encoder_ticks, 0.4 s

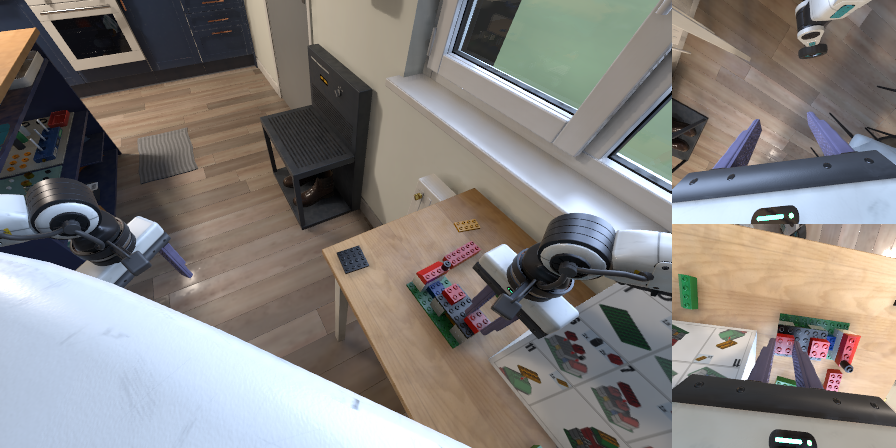R joints 95 38 -119 111 -97 64 114, 404 -166 74, 1 0 -100, 65 76 1, 31. L joints 89 110 -117 134 -110 70 -63, 218 427 81, 1 0 -100, -100 0 -1, 86. Torso joints 396. Base. Head 22 52. Camera 139 28 593, 57 23 -79, 38 -93 0
3125,2478,690,3306,948,2774,3347,31,3060,3303,720,3572,799,2842,1328,86,396,0,0,2048,2299,2641

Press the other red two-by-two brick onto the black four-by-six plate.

3113,2469,688,3291,949,2770,3343,19,3061,3301,720,3571,801,2843,1329,86,396,0,0,2048,2299,2640
